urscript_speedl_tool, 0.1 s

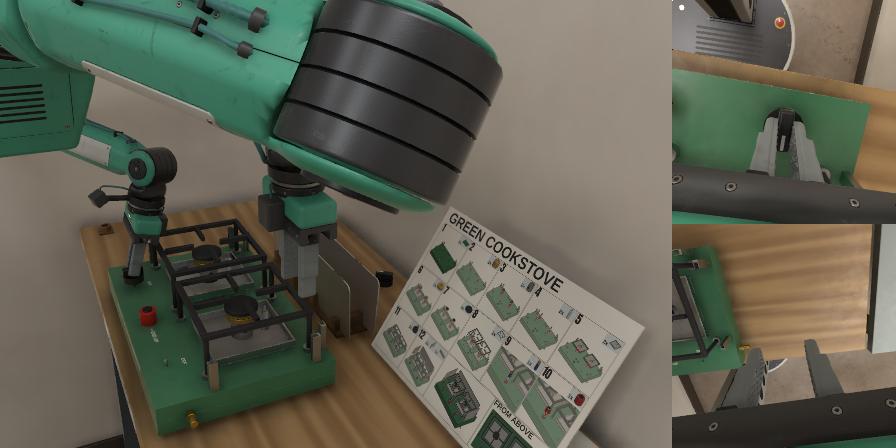R -36 395 686, 0 100 0, 48 0 -88, 40. L -380 613 1089, -23 97 -11, -45 0 89, 13. Base. Camera 717, 1 42 91, 100 -3 0

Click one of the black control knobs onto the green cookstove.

speedl(in_tool([0.000, 0.000, 0.000, 0.00, 0.00, 0.00]), a=5) # right
rq_move(163) # right
speedl(in_tool([-0.002, -0.001, 0.008, 0.00, 0.00, 0.00]), a=5) # left
rq_move(255) # left
set_base([0.000, 0.000, 0.00])
